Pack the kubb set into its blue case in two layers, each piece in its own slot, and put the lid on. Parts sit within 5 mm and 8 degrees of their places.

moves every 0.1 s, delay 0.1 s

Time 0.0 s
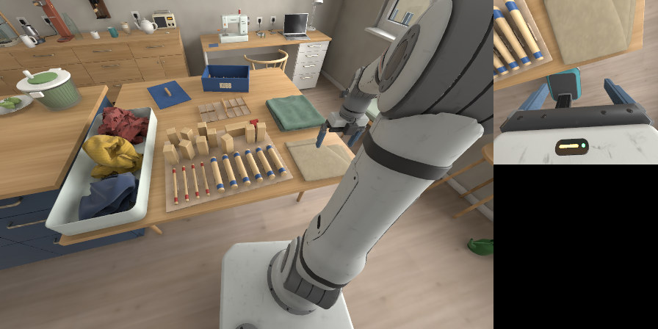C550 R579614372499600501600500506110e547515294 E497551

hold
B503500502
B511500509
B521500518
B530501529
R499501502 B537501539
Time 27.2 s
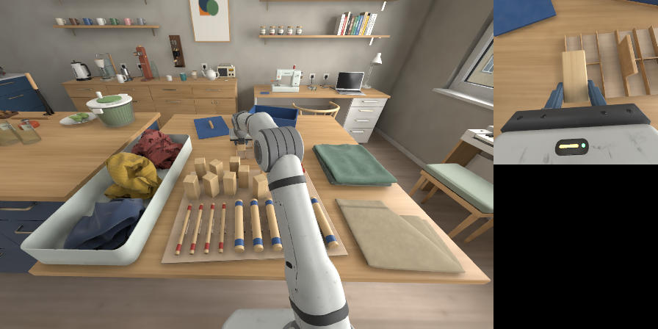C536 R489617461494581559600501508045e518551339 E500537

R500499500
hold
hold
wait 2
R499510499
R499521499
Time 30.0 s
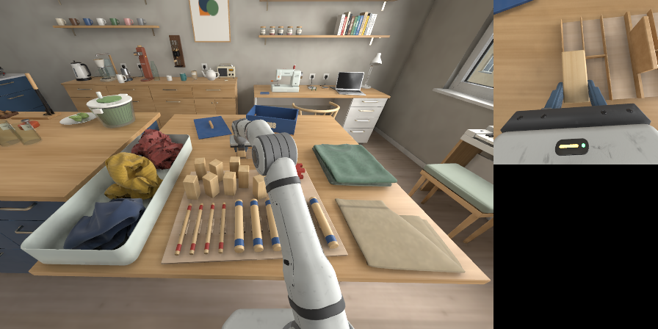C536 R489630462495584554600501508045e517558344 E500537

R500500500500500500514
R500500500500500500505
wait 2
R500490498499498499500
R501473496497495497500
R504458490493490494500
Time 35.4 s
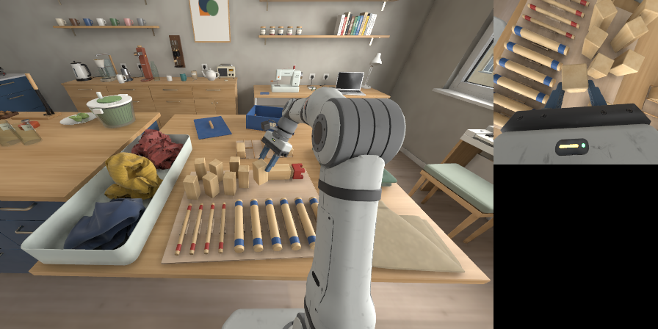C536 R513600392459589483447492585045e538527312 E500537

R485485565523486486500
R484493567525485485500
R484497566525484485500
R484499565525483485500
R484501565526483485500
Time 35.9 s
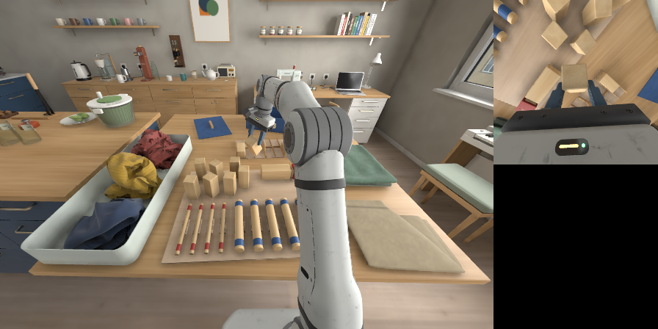C536 R505592425484598515423478560045e530536324 E500537

R483502565526482485500
R483506564525482486500
R482512565525482486500
R482519563525482486500
R482526560523483487500
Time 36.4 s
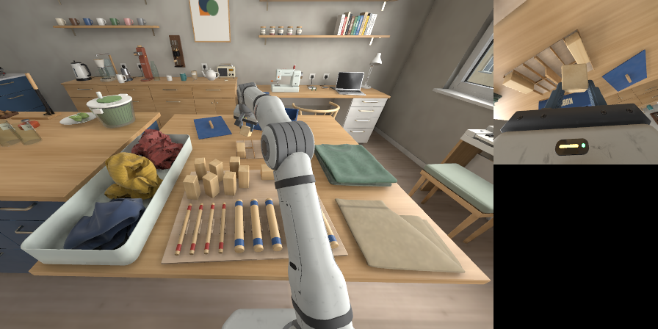C536 R495594459497584555404482522045e521548337 E500537

R484532554521485488500
R486536546518487490500
R490529531512490494500
R495520518507494497500
R499509508504497498500
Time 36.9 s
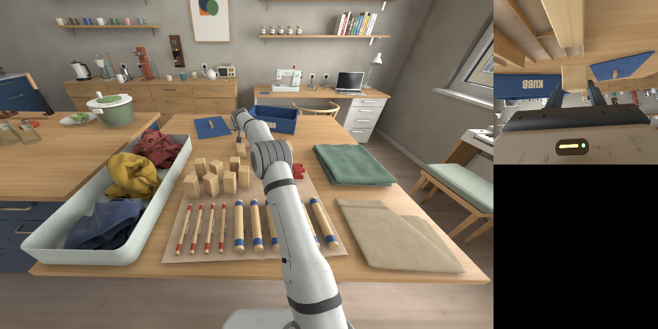C536 R487610485494562579400498494045e516566349 E500537

R499505503502499499500
hold
hold
hold
hold
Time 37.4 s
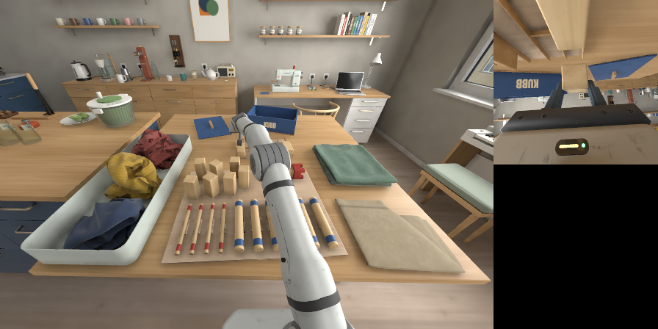C536 R486612487493559581400500491045e515569351 E500537

hold
R502511500500500503500
R503523500499500507500
R502530501499500508500
R501528500499501507500
R500519499500500505500
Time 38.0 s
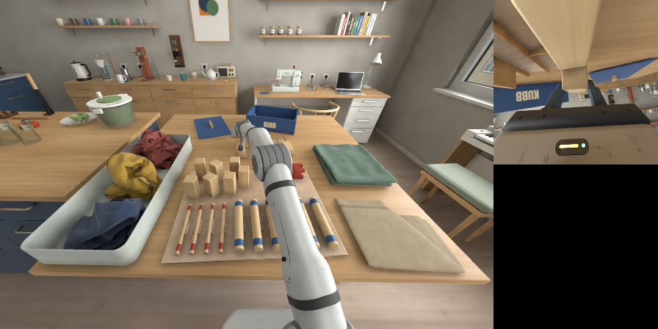C536 R487622488488559580401491492045e517570352 E500537

R500508499500500502500
R502501500
R503501500500500499500
R502502500501500493500
R498502499501500488500
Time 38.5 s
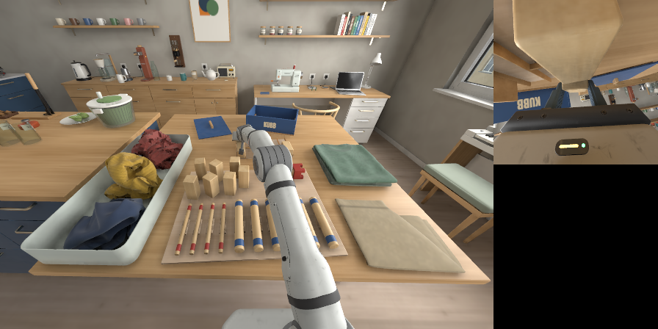C536 R488626488487559580401489492045e518572353 E500537

R496503497501500491500
R498503496
R499503497
R499503498
R499502499
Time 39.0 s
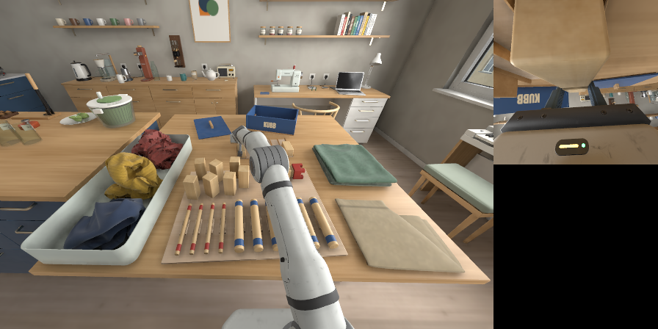C536 R487628487493559581400500492045e515572352 E500537

hold
hold
R499500499499499500514
R499500499499499500505
hold
R500500500500500500500
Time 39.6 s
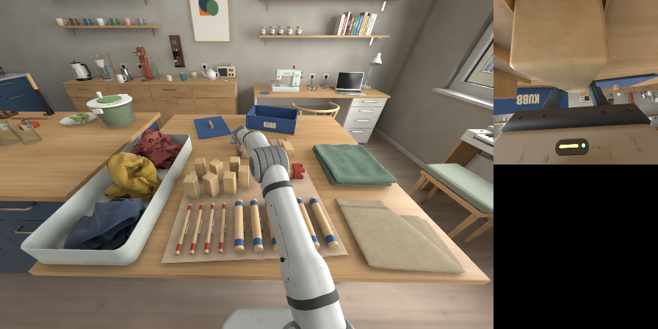C536 R487628486493559580400500492054e515572352 E500537

R501500500
hold
R501492493
R501477481
R502465471500502502500
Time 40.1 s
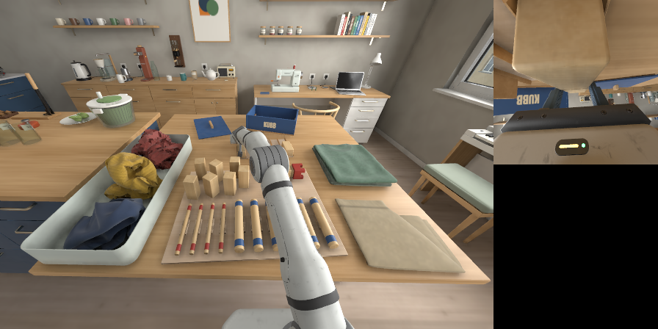C536 R487628485493559580400500492050e515570351 E500537

R502461467498505506500
R502467471496511512500
R503473477493519519500
R504481481491525525500
R504484482491527526500
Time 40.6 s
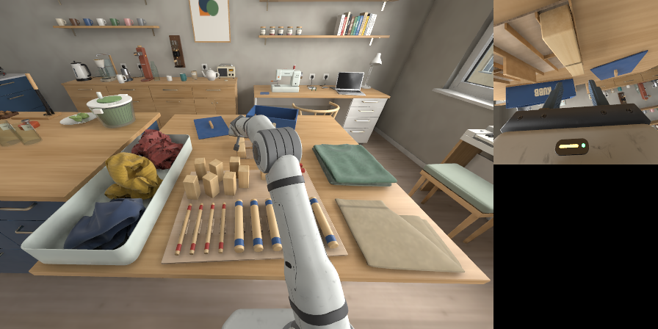C536 R488610471496562578402483508050e517551339 E500537

R504486482492527526500
R504488482492527525500
R505491482492528525517
R505492482492528525500
R505494482492528524500
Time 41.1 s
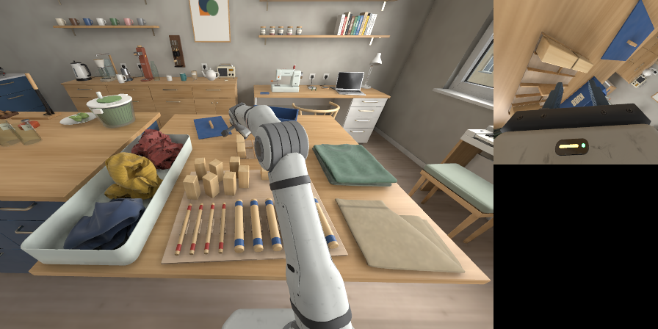C536 R491603461500574568437447557050e518546334 E500537

R505494482492529523500
R504496482492529523500
R504496482492530522500
R505497482492530522500
R504497482492530521500
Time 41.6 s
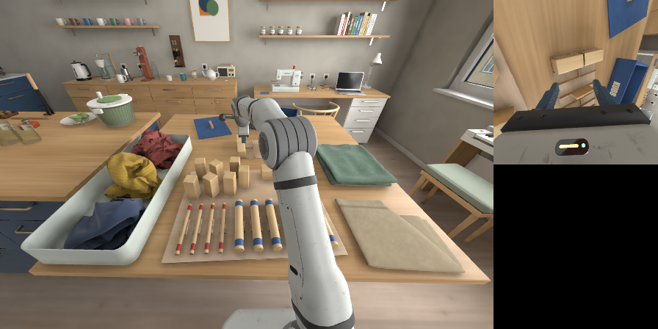C536 R493601451499583556501444583067e520542330 E500537

R505497482491530521500
R504498482490531521500
R504500482490531520500
R504499482490531519500
R504499481490531519500
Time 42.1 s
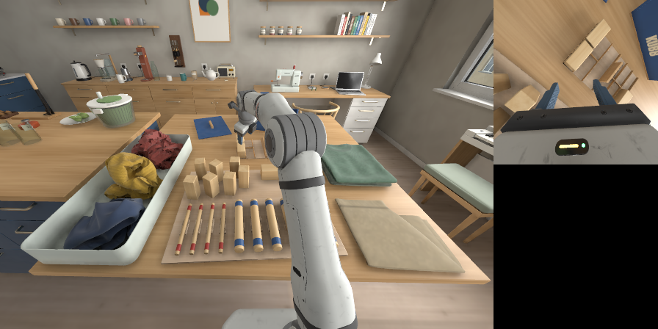C536 R496600442493590543564471571067e523539327 E500537

R504500482489531518500
R504500482488532517500
R504500482488532517500
R504500481488532517500
R504500481487531517500
